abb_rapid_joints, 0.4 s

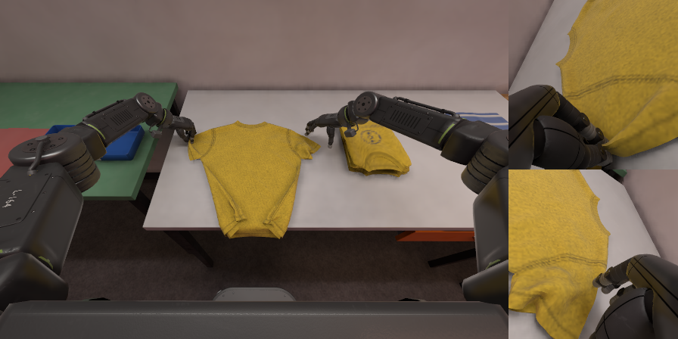R joints 80 44 -98 68 113 -41 -40, 625 -230 872, 0 0 -100, 63 78 0, 81, tips 18 -6 105, 18 87 105, 4 90 105, -10 79 102, -23 79 90. L joints 73 32 -91 39 125 -54 -70, 651 244 834, 0 0 -100, -49 87 0, 0, tips 13 -33 106, 18 -43 106, 3 -40 105, -11 -39 102, -23 -40 92. Torso joints 724. Base. Head 0 54. Camera 127 0 1384, 58 0 -81, 0 -100 0
T_ROB_R: MoveAbsJ [79.6,44.1,-98.2,68.0,112.8,-41.2,-40.0], vmax, fine, tool0;
T_ROB_R: g_MoveTo 80.6;
T_ROB_R: Set_thumb [17.7,-5.7,104.7];
T_ROB_R: Set_index [17.8,87.4,104.8];
T_ROB_R: Set_middle [3.7,89.7,105.1];
T_ROB_R: Set_ring [-10.4,79.3,102.1];
T_ROB_R: Set_little [-23.0,78.5,90.4];
T_ROB_L: MoveAbsJ [72.8,31.6,-91.1,39.4,125.1,-53.8,-70.0], vmax, fine, tool0;
T_ROB_L: g_MoveTo 0.0;
T_ROB_L: Set_thumb [13.4,-32.5,105.8];
T_ROB_L: Set_index [18.2,-43.4,105.9];
T_ROB_L: Set_middle [2.9,-40.1,104.8];
T_ROB_L: Set_ring [-10.7,-38.6,102.1];
T_ROB_L: Set_little [-23.5,-39.7,91.8];
Set_torso [723.8];
Set_base [0.0,0.0,0.0];
Set_head [0.1,54.4];

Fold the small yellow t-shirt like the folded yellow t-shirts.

T_ROB_R: MoveAbsJ [79.7,44.2,-98.2,68.1,112.7,-41.2,-39.9], vmax, fine, tool0;
T_ROB_R: g_MoveTo 64.2;
T_ROB_R: Set_thumb [12.6,5.3,104.3];
T_ROB_R: Set_index [17.8,76.4,104.8];
T_ROB_R: Set_middle [3.7,77.7,105.1];
T_ROB_R: Set_ring [-10.4,68.3,102.1];
T_ROB_R: Set_little [-22.9,73.6,91.4];
T_ROB_L: MoveAbsJ [74.1,34.2,-91.5,45.4,123.5,-51.8,-67.3], vmax, fine, tool0;
T_ROB_L: Set_thumb [20.8,-80.7,71.2];
T_ROB_L: Set_index [14.1,-13.7,88.7];
T_ROB_L: Set_middle [4.9,-28.3,97.2];
T_ROB_L: Set_ring [-10.7,-38.5,102.1];
T_ROB_L: Set_little [-23.4,-39.6,91.8];
Set_base [0.1,0.0,0.0];
